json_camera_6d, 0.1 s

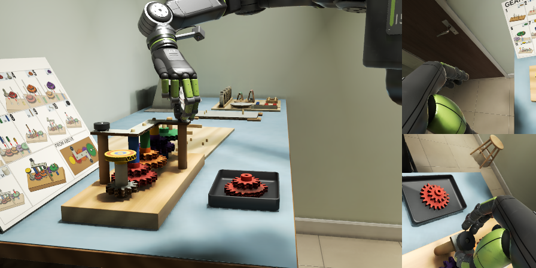R -39 -45 887, 0 98 20, 48 17 -86, 33, tips 15 23 124, 23 70 125, 7 71 125, -10 40 66, -21 39 60. L 31 -280 543, 0 98 20, 93 -7 35, 96, tips 15 12 123, 21 -106 124, 4 -106 125, -13 -107 122, -28 -104 102. Base. Camera 1108, 0 -98 -20
{"right": {"position": [-0.039, -0.045, 0.887], "rotation": [0.877, -0.094, 0.471, 0.480, 0.174, -0.860], "gripper": 0.033, "thumb": [0.015, 0.023, 0.124], "index": [0.023, 0.070, 0.125], "middle": [0.007, 0.071, 0.125], "ring": [-0.010, 0.040, 0.066], "little": [-0.021, 0.039, 0.060]}, "left": {"position": [0.031, -0.280, 0.543], "rotation": [-0.359, -0.187, 0.914, 0.933, -0.075, 0.351], "gripper": 0.096, "thumb": [0.015, 0.012, 0.123], "index": [0.021, -0.106, 0.124], "middle": [0.004, -0.106, 0.125], "ring": [-0.013, -0.107, 0.122], "little": [-0.028, -0.104, 0.102]}, "base": [0.000, 0.000, 0.000]}

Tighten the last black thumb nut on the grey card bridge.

{"right": {"position": [-0.039, -0.045, 0.887], "rotation": [0.560, -0.171, 0.810, 0.828, 0.117, -0.548], "gripper": 0.032, "thumb": [0.016, 0.023, 0.124], "index": [0.023, 0.070, 0.125], "middle": [0.007, 0.071, 0.125], "ring": [-0.010, 0.040, 0.066], "little": [-0.021, 0.039, 0.059]}, "left": {"position": [0.031, -0.280, 0.543], "rotation": [-0.359, -0.187, 0.914, 0.933, -0.075, 0.351], "gripper": 0.096, "thumb": [0.015, 0.012, 0.123], "index": [0.021, -0.106, 0.124], "middle": [0.004, -0.106, 0.125], "ring": [-0.013, -0.107, 0.122], "little": [-0.028, -0.104, 0.102]}, "base": [0.000, 0.000, 0.000]}
